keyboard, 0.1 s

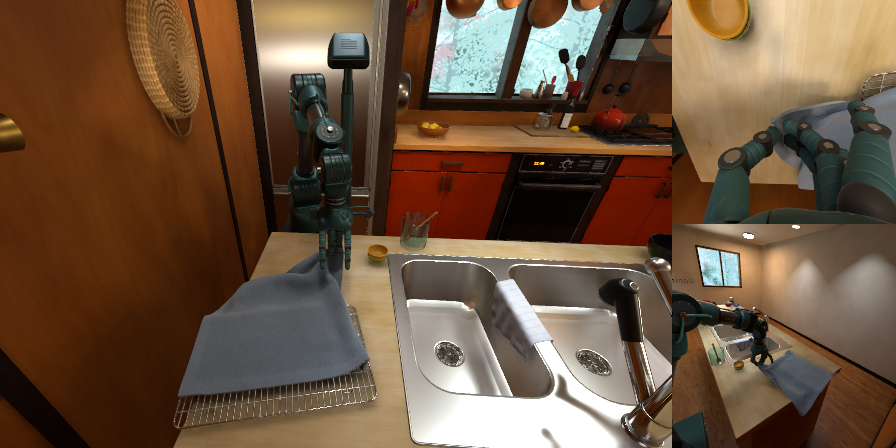R -1 525 726, 0 100 0, 0 0 -100, 0, tips 0 -13 145, 35 79 145, 12 6 147, -12 6 148, -35 78 145. Camera 1552, 0 52 85, 100 0 0

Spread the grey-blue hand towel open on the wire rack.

> d5 f10 w6 q1 x1
